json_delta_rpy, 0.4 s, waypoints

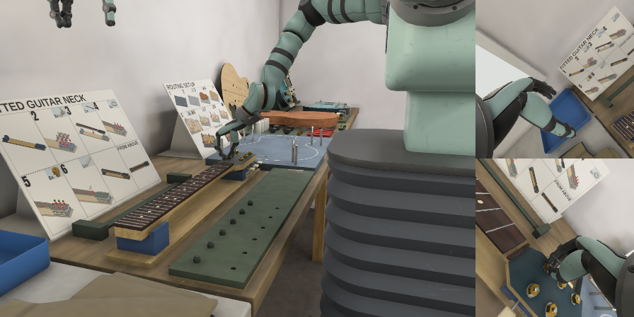R 486 -285 59, 1 1 -100, 99 12 1, 0, tips 10 33 103, 19 46 104, 6 45 104. L 502 253 389, 0 0 -100, -100 0 0, 70, tips 12 2 105, 18 -80 105, 3 -81 105. Base. Camera 77 774 329, 32 -92 -24, -94 -33 0

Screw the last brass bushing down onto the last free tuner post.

{"right": {"position": {"x": -1.2, "y": 0.4, "z": -0.1}, "rotation": {"roll": -0.6, "pitch": 0.5, "yaw": -47.8}, "thumb": {"thumb_x": 3.8, "thumb_y": 6.2, "thumb_z": -2.0}, "index": {"index_x": -0.8, "index_y": -3.3, "index_z": -0.8}, "middle": {"middle_x": -1.1, "middle_y": -3.1, "middle_z": -2.0}}, "left": {"position": {"x": -0.4, "y": 0.5, "z": 0.0}, "rotation": {"roll": -0.1, "pitch": 0.0, "yaw": 0.0}, "thumb": {"thumb_x": 0.1, "thumb_y": 0.0, "thumb_z": 0.0}, "index": {"index_x": 0.0, "index_y": -0.1, "index_z": 0.0}, "middle": {"middle_x": 0.0, "middle_y": -0.2, "middle_z": 0.0}}, "base": {"forward": 0.1, "left": 0.1, "turn_left": 0.0}}
